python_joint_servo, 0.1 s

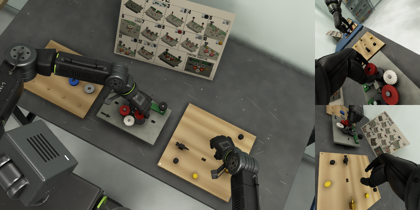R joints 103 87 -119 108 106 -43 -34, 450 -364 147, 0 0 -100, 71 70 0, 11, tips 13 23 104, 13 56 106, 5 36 63, -8 34 55, -18 33 50. L joints 74 21 -92 91 94 -49 -30, 461 -73 108, -1 -2 -100, 6 100 -2, 21, tips 13 -17 104, 12 -62 105, 5 -38 53, -8 -36 47, -18 -35 43. Torso joints 809. Base. Camera 34 -251 1396, 35 10 -93, 46 -89 8
right.servo_j([1.805, 1.513, -2.070, 1.886, 1.852, -0.744, -0.594])
right.gripper.move(0.011)
right.move_thumb(0.013, 0.023, 0.104)
right.move_index(0.013, 0.056, 0.106)
right.move_middle(0.005, 0.036, 0.063)
right.move_ring(-0.008, 0.034, 0.055)
right.move_little(-0.018, 0.033, 0.050)
left.servo_j([1.300, 0.363, -1.597, 1.584, 1.634, -0.848, -0.525])
left.gripper.move(0.021)
left.move_thumb(0.013, -0.017, 0.104)
left.move_index(0.012, -0.062, 0.105)
left.move_middle(0.005, -0.038, 0.053)
left.move_ring(-0.008, -0.036, 0.047)
left.move_little(-0.018, -0.035, 0.043)
torso.move(0.809)
base.move(0.000, 0.000, 0.000)

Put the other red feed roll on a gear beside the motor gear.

right.servo_j([1.805, 1.514, -2.070, 1.887, 1.852, -0.743, -0.593])
right.move_thumb(0.012, 0.023, 0.104)
right.move_middle(0.005, 0.037, 0.062)
left.servo_j([1.282, 0.353, -1.602, 1.571, 1.624, -0.836, -0.540])
left.gripper.move(0.005)
left.move_thumb(0.012, -0.031, 0.101)
left.move_index(0.014, -0.048, 0.102)
